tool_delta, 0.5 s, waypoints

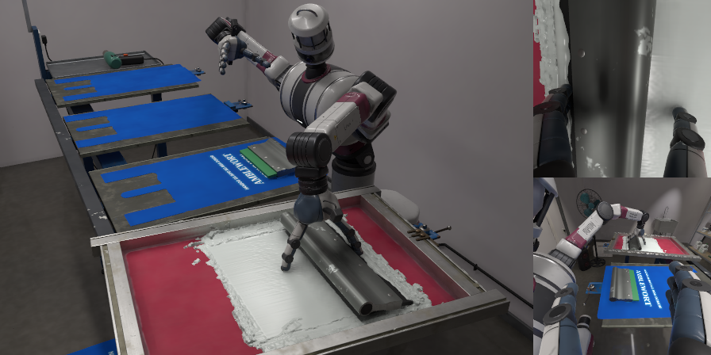R -71 455 1682, 40 26 -88, -89 -12 -44, 126, tips 0 -75 145, 23 74 147, 0 74 147, -23 74 147. L 113 671 958, 13 98 -17, -93 6 -36, 126, tips 0 83 141, 23 -76 146, 0 -81 143, -23 -86 141. Camera 695, 0 45 89, 100 1 0

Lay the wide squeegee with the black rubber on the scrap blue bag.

R497507504500499501500 L503504506500501500492t500486507i500503502m500515506r500529511
